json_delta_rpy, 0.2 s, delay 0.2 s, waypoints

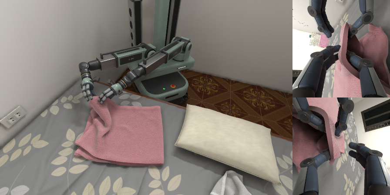R 396 -675 125, 95 -2 -31, 29 -31 90, 36, tips 0 -27 145, 12 26 147, -12 27 147. L 422 -622 116, 32 -91 -25, -35 13 -93, 0, tips 0 10 146, 12 -8 147, -12 -6 148. Camera 1068 -612 775, -63 28 -73, 39 92 1

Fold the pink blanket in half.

{"right": {"position": {"x": 1.0, "y": -9.6, "z": -3.4}, "rotation": {"roll": -3.0, "pitch": -0.2, "yaw": 0.9}, "grip": 0.25, "thumb": {"thumb_x": 0.0, "thumb_y": 3.0, "thumb_z": 0.0}, "index": {"index_x": 0.0, "index_y": -2.0, "index_z": 0.0}, "middle": {"middle_x": 0.0, "middle_y": -3.5, "middle_z": -0.6}}, "left": {"position": {"x": 2.1, "y": 0.5, "z": 1.2}, "rotation": {"roll": -2.5, "pitch": 7.9, "yaw": 2.1}, "thumb": {"thumb_x": 0.0, "thumb_y": -29.5, "thumb_z": -18.1}, "index": {"index_x": 0.0, "index_y": 24.4, "index_z": -12.7}, "middle": {"middle_x": 0.0, "middle_y": 25.5, "middle_z": -14.3}}}
